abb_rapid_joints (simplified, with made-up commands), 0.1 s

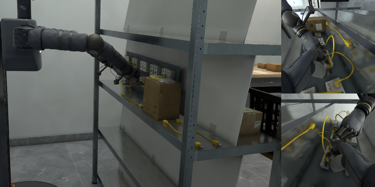R joints 90 17 -118 69 48 -1 -12, 725 17 89, 80 10 -59, -10 99 3, 1, tips 14 36 123, 17 60 125, 7 45 62, -10 43 56, -22 42 51. L joints 87 42 -110 93 20 -15 6, 680 127 97, 81 9 -58, -11 99 0, 3, tips 14 -34 125, 16 -59 126, 6 -45 65, -10 -42 58, -21 -41 52. Torso joints 755. Base. Camera 204 -1855 453, 26 94 -21, 97 -26 5
T_ROB_R: MoveAbsJ [89.6,17.1,-118.2,69.0,47.6,-0.5,-11.7], v10, fine, tool0;
T_ROB_R: g_MoveTo 1.0;
T_ROB_R: Set_thumb [14.3,36.2,123.5];
T_ROB_R: Set_index [16.7,59.8,125.2];
T_ROB_R: Set_middle [6.9,44.6,62.3];
T_ROB_R: Set_ring [-10.0,43.1,56.0];
T_ROB_R: Set_little [-21.9,42.0,51.1];
T_ROB_L: MoveAbsJ [87.0,41.6,-110.2,93.1,20.1,-15.5,6.0], v10, fine, tool0;
T_ROB_L: g_MoveTo 2.9;
T_ROB_L: Set_thumb [14.2,-34.1,124.7];
T_ROB_L: Set_index [15.6,-59.4,125.9];
T_ROB_L: Set_middle [6.5,-44.6,65.1];
T_ROB_L: Set_ring [-9.6,-41.7,58.1];
T_ROB_L: Set_little [-21.2,-40.9,52.2];
Set_torso [754.6];
Set_base [0.0,0.0,0.0];

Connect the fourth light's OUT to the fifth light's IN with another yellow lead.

T_ROB_R: MoveAbsJ [89.3,18.5,-116.6,71.3,46.8,-2.1,-12.2], v100, fine, tool0;
T_ROB_R: g_MoveTo 0.0;
T_ROB_R: Set_thumb [14.3,35.2,123.5];
T_ROB_R: Set_index [15.7,60.8,125.2];
T_ROB_R: Set_middle [6.8,44.6,62.2];
T_ROB_R: Set_ring [-10.1,43.3,55.7];
T_ROB_R: Set_little [-21.6,42.0,51.2];
T_ROB_L: MoveAbsJ [87.1,41.7,-110.1,93.3,20.0,-15.7,6.0], v10, fine, tool0;
T_ROB_L: g_MoveTo 0.0;
T_ROB_L: Set_thumb [14.9,-43.0,122.1];
T_ROB_L: Set_index [17.1,-51.0,123.8];
T_ROB_L: Set_middle [6.4,-44.7,65.3];
T_ROB_L: Set_ring [-9.8,-41.7,58.2];
T_ROB_L: Set_little [-20.8,-40.9,52.2];
